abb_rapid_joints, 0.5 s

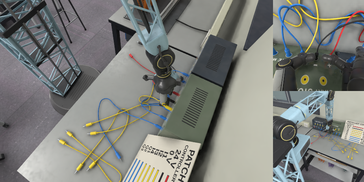R joints 18 72 12 84 -59 8 -47, 864 -120 70, 35 -1 -94, 3 100 0, 17, tips 0 -21 158, 30 119 162, 0 20 160, -30 118 162. Torso joints 855. Camera 811 -469 712, -15 44 -89, 93 37 3
MoveAbsJ [17.6,72.4,12.0,84.0,-58.7,7.8,-46.9], vmax, fine, tool0;
g_MoveTo 17.4;
Set_thumb [0.0,-21.2,157.7];
Set_index [30.3,118.5,162.2];
Set_middle [0.0,19.5,159.5];
Set_ring [-30.3,117.9,162.2];
Set_torso [854.5];

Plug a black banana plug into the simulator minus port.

MoveAbsJ [15.1,66.1,8.0,91.3,-55.4,6.0,-40.9], vmax, fine, tool0;
g_MoveTo 31.6;
Set_thumb [0.0,-31.2,157.7];
Set_index [30.3,125.1,157.0];
Set_middle [0.0,22.3,159.8];
Set_ring [-30.3,124.9,156.4];
